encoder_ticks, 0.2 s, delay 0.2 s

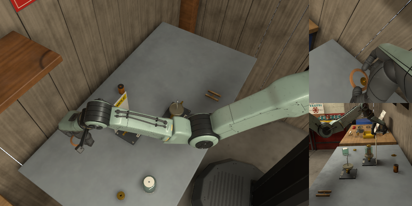R joints -18 42 75 -17 -84 25, 798 187 155, 1 0 -100, 98 -18 1, 30, tips 21 23 132, 21 90 134, 8 53 78, -13 51 70. Torso joints 681. Camera 414 503 974, 16 -55 -82, -96 -27 0
1846,2526,2907,1860,1098,2330,30,21,23,132,21,90,134,8,53,78,-13,51,70,681

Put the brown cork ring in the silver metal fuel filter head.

1815,2439,3103,1839,975,2333,15,21,25,132,22,87,133,8,53,77,-14,51,69,681
